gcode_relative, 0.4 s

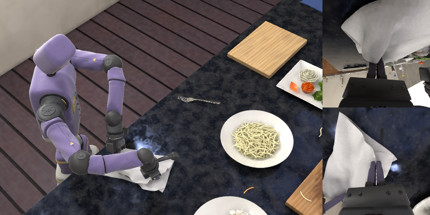R 416 -304 40, 16 15 -98, 42 -90 -7, 2. L 259 -228 46, -2 -57 -82, 90 -38 23, 2. Camera 503 -1168 1440, -3 66 -75, 100 -3 -6

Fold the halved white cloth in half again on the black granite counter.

T1 G91 G1 X4.6 Y-11.2 Z-16.2 A0.0 B0.0 C0.0 S0.0
T2 G91 G1 X0.0 Y0.0 Z0.0 A0.0 B0.0 C0.0 S0.0
